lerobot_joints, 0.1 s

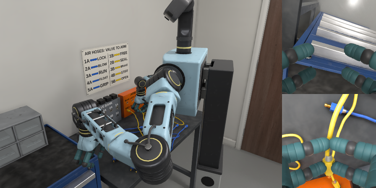R joints 14 60 -39 117 53 -86 -9, 370 -278 918, 1 -1 -100, 63 78 0, 0, tips 19 -6 109, 19 7 110, -19 10 108, -19 -11 109. L joints -39 64 33 135 69 -97 -62, 303 371 1030, 0 0 -100, 0 100 0, 34, tips 19 25 110, 19 -25 109, -19 -25 109, -19 25 110. Torso joints 832. Base. Camera -104 859 1549, 36 -86 -37, -93 -38 -2
{"right_j1.pos": 14.1, "right_j2.pos": 59.8, "right_j3.pos": -38.5, "right_j4.pos": 117.3, "right_j5.pos": 53.4, "right_j6.pos": -85.7, "right_j7.pos": -8.7, "right_grip.pos": 0, "right_thumb_x.pos": 18.6, "right_thumb_y.pos": -5.7, "right_thumb_z.pos": 109.3, "right_index_x.pos": 18.6, "right_index_y.pos": 7.3, "right_index_z.pos": 109.6, "right_middle_x.pos": -18.6, "right_middle_y.pos": 10.2, "right_middle_z.pos": 108.5, "right_ring_x.pos": -18.6, "right_ring_y.pos": -10.9, "right_ring_z.pos": 108.7, "left_j1.pos": -39.4, "left_j2.pos": 63.9, "left_j3.pos": 32.6, "left_j4.pos": 134.9, "left_j5.pos": 69.0, "left_j6.pos": -97.1, "left_j7.pos": -62.0, "left_grip.pos": 30, "left_thumb_x.pos": 18.6, "left_thumb_y.pos": 25.1, "left_thumb_z.pos": 109.6, "left_index_x.pos": 18.6, "left_index_y.pos": -25.1, "left_index_z.pos": 109.4, "left_middle_x.pos": -18.6, "left_middle_y.pos": -25.1, "left_middle_z.pos": 109.4, "left_ring_x.pos": -18.6, "left_ring_y.pos": 25.1, "left_ring_z.pos": 109.5, "t1.pos": 832.1, "forward.pos": 0.0, "left.pos": 0.0, "turn_left.pos": 0.0}

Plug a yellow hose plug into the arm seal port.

{"right_j1.pos": 14.6, "right_j2.pos": 66.1, "right_j3.pos": -36.8, "right_j4.pos": 109.0, "right_j5.pos": 59.8, "right_j6.pos": -78.7, "right_j7.pos": -31.5, "right_grip.pos": 0, "right_thumb_x.pos": 18.6, "right_thumb_y.pos": 5.9, "right_thumb_z.pos": 99.3, "right_index_x.pos": 18.6, "right_index_y.pos": -10.7, "right_index_z.pos": 93.0, "right_middle_x.pos": -18.6, "right_middle_y.pos": -5.8, "right_middle_z.pos": 94.1, "right_ring_x.pos": -18.6, "right_ring_y.pos": 6.0, "right_ring_z.pos": 94.3, "left_j1.pos": -39.4, "left_j2.pos": 63.9, "left_j3.pos": 32.6, "left_j4.pos": 134.9, "left_j5.pos": 69.0, "left_j6.pos": -97.1, "left_j7.pos": -62.0, "left_grip.pos": 31, "left_thumb_x.pos": 18.6, "left_thumb_y.pos": 25.6, "left_thumb_z.pos": 109.5, "left_index_x.pos": 18.6, "left_index_y.pos": -25.5, "left_index_z.pos": 109.5, "left_middle_x.pos": -18.6, "left_middle_y.pos": -25.8, "left_middle_z.pos": 109.8, "left_ring_x.pos": -18.6, "left_ring_y.pos": 25.7, "left_ring_z.pos": 109.8, "t1.pos": 832.1, "forward.pos": 0.0, "left.pos": 0.1, "turn_left.pos": 0.0}
